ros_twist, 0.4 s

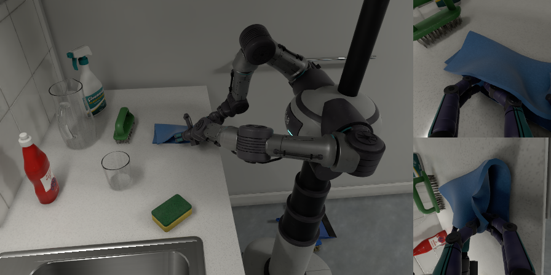R 353 -195 33, 69 -11 -72, -71 11 -69, 0, tips 0 -6 97, 8 4 97, -8 4 98. L 430 -173 25, 49 -62 -62, -85 -50 -17, 3, tips 0 8 96, 8 -7 96, -8 -6 96. Camera 431 700 715, -8 -78 -62, -99 10 1

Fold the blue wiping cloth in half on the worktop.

right_twist: {linear: {x: 0.000, y: 0.000, z: 0.000}, angular: {x: 0.00, y: 0.00, z: 0.00}}
right_gripper: {position: 0.000}
right_thumb: {thumb_x: 0.000, thumb_y: 0.000, thumb_z: 0.000}
right_index: {index_x: 0.000, index_y: 0.000, index_z: 0.000}
right_middle: {middle_x: 0.000, middle_y: 0.000, middle_z: 0.000}
left_twist: {linear: {x: -0.016, y: 0.061, z: 0.052}, angular: {x: 0.00, y: 0.00, z: 0.00}}
left_gripper: {position: 0.003}
left_thumb: {thumb_x: 0.000, thumb_y: 0.000, thumb_z: 0.000}
left_index: {index_x: 0.000, index_y: 0.000, index_z: 0.000}
left_middle: {middle_x: 0.000, middle_y: 0.000, middle_z: 0.003}
